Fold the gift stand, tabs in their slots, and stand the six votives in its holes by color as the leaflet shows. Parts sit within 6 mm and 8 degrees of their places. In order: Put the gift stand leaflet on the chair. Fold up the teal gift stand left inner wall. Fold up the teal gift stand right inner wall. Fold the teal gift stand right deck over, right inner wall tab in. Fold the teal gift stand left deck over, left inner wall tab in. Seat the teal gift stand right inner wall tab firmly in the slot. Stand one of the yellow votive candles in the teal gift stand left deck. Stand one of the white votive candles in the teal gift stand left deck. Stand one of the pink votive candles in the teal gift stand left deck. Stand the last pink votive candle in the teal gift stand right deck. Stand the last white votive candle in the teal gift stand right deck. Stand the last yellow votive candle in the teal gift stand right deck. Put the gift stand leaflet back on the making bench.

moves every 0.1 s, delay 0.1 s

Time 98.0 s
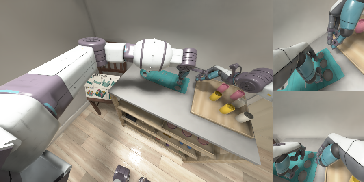C552 R610604362445577532550500586000t522546653i525570655m509554593e665548213 L585617368500600500451500413013t524466633i526418635m509446593e456555354 E522552

Lt500499500i500502500
L500499500t500500499
Lt500498499i500503499m500500498
Lt500499500i500501500m500500499
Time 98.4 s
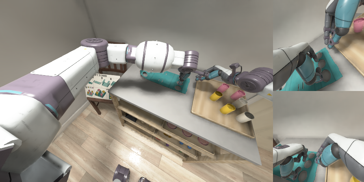C552 R609604362445577532550500586000t522546653i525570655m509554593e665547214 L586617367500600500451500413011t524465633i526422635m509446592e457555353 E522552

Li500501500
R500501501 L499501501t500499500i500498500m500500501
R499501501 Li500499500
L499500501t500499500
hold
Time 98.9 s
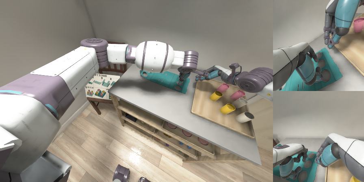C552 R609604362445577532550500586000t522546653i525570655m509554593e665548214 L586618368500600500451500413010t524464633i526420635m509446593e457555353 E522552

hold
L499514499
L498528498
L498531498e500515497
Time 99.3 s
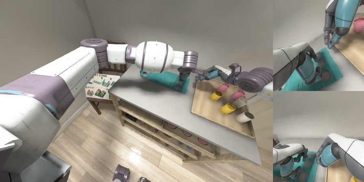C552 R609604362445577532550500586000t522546653i525570655m509554593e665548214 L586619368500600500451500413010t524463633i526420635m509446593e456557353 E522552

L499523499e501509498
L500514499
L500508499
L500503500
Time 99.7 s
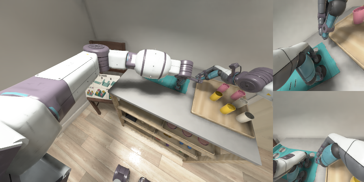C552 R609604362445577532550500586000t522546653i525570655m509554593e665548214 L585630367500600500451500413010t524463633i526420635m509446593e456562352 E522552

L500502500
Lt500499500i500501500
Lt500496500i501504500
Lt500496500
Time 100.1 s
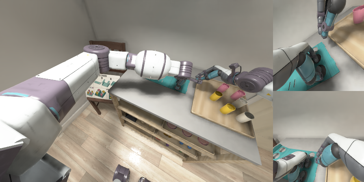C552 R609604362445577532550500586000t522546653i525570655m509554593e665548214 L585631367500600500451500413009t524463633i526421635m509446593e456562352 E522552

Lt500496500i500504501
Li500504501
Lt500497500i500504501
Li500504500
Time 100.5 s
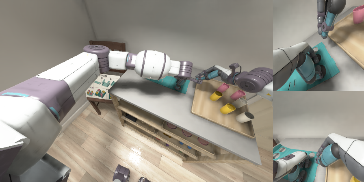C552 R609604362445577532550500586000t522546653i525570655m509554593e665548214 L585631367500600500451500413001t524458633i527427635m509446593e456562352 E522552

Lt500496500i501505500
Lt500496500
Lt500499499i500501500
Lt500497498i500503498m500500497
Li500502498m500501496
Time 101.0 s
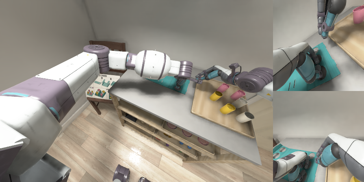C552 R609604362445577532550500586000t522546653i525570655m509554593e665548214 L585631367500600500451500413000t525457634i527430635m509446593e456562352 E522552

R500501501 Lt500496498i500503499m500500496
R498509501501500502500 L500498500m500500496
R495518501502500504500 L500495500m500500497
R495523501502500504500 L499492501
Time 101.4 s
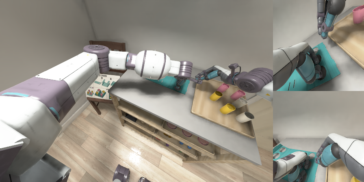C552 R609605362444576533550500586000t522546653i525570655m509554593e665548214 L585630367500600500451500413000t524457633i527430635m509446588e456562352 E522552

R496523502503500504500 L497491502t501495498i501505498m500500497
R496522503503500504500 L495491504
R495521502502500503500 L493491505t500494497i501506497m500500497
R496520502501500502500 L493493505m500499497
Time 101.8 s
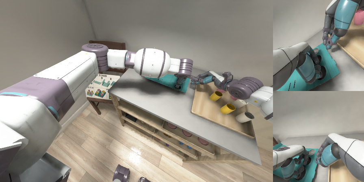C552 R606616363439571535550500587000t522546653i525570655m509554593e663556215 L583627368500600500451500413000t525456633i527430636m509446584e454560353 E522552

R497520502 L493495503
R498516501e498507503 L495498502t500493497i501507496m500499497
R499512500e498505503 L496500502
R500506500e499502500
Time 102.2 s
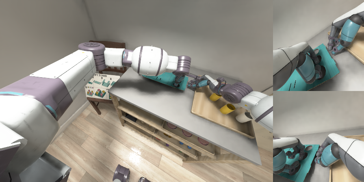C552 R605624364438570535550500587000t522546653i525570655m509554593e663559216 L581625369500600500451500413000t524456633i527430636m509444580e451559353 E522552

L499500500
hold
hold
R497501501 L500495500
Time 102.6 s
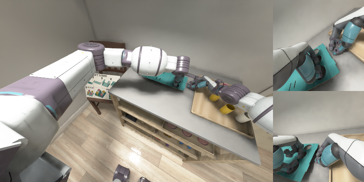C552 R605625364438570536550500587000t522546653i525570655m509554593e662560216 L580625370500600500451500413000t524456633i527430636m509444580e451560353 E522552

R494502503500501500500 L500490500
R491503505 L500490500
R489503505 L500495499
R490501505 L501498500
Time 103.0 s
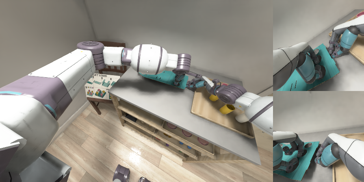C552 R601626366438570536551500586000t522546653i525570655m509554593e661563219 L580622370500600500451500413000t524456633i527430636m509444580e451558353 E522552

R493501504 L501500500
R496501502t499500500 L500502500
L499504500t501495498i501505497m500500499
Ri499500500 Lt500498499i500502499e501498501
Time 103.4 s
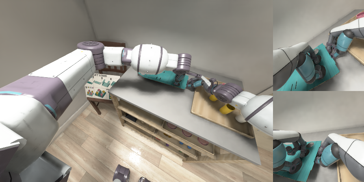C552 R600626367438570536551500586000t522546653i525570655m509554593e661564220 L580622370500600500451500413000t524456633i527430636m509444579e451559353 E522552

Lt500501500i500499500m500500501
Lm500500501
Lt500501500i500498500
Lt500502500
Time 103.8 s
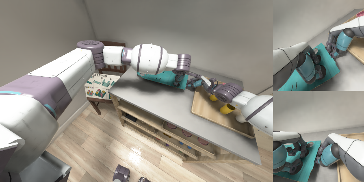C552 R599626366438570536551500586000t522546653i524570655m509554593e661564220 L580622369500600500451500413000t525457633i527429636m509444580e451558353 E522552

Lt500504500i500497500
Lt500508500i499492500m500501504
Rt498499500 Lt500508501i499491500m500500507
Lt500504500m500500507
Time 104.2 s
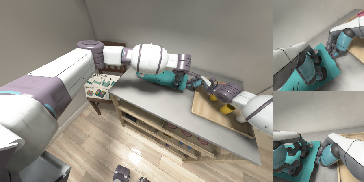C552 R599626366438570536551500586000t522546653i524570655m509554593e661564220 L580622369500600500451500413011t524464634i526421636m509445584e451558353 E522552

Lm500500507
Lm500501506
Rt498498500 L500499500
L500494500
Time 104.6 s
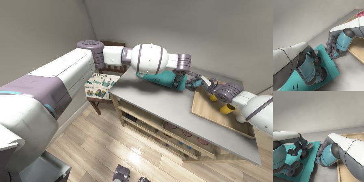C552 R599626366438570536551500586000t522546653i524570655m509554593e661564220 L580622369500600500451500413013t524465633i526419636m509446591e451558353 E522552

L500489500m500500501
L500485499498500497500
L499485498496500493500
L499487499493500489500
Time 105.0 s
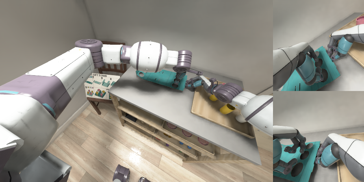C552 R599626367438570536551500586000t522546653i524570655m509554593e661564220 L580617369503600498451500413013t524465633i526419636m509446593e450556354 E522552

L500489500492500487500e477506498
L500494501494500491500
L500499501498500496500
Rt498498501
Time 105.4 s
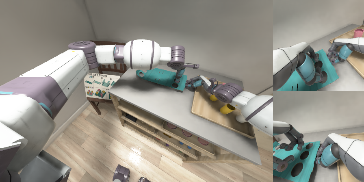C552 R599626366438570536551500586000t521546653i524570655m509554593e661564220 L581613369518598489451499413013t524465633i526419636m509446593e442559353 E522552

L501500500
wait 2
Lt500500501i499499502
Lt500508510i497489512
Lt501520518i496471518
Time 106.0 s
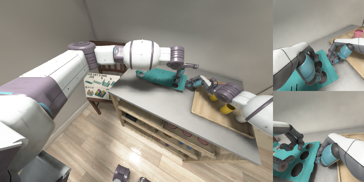C552 R599626367438570536551500586000t521546653i524570655m509554593e661564220 L581613369518598490451500413014t524466634i525417638m509446593e442559353 E522552

Lt499536517i497461513
Lt498535509i499469504
Lt498525501i500486500
Lt498511499i500494499
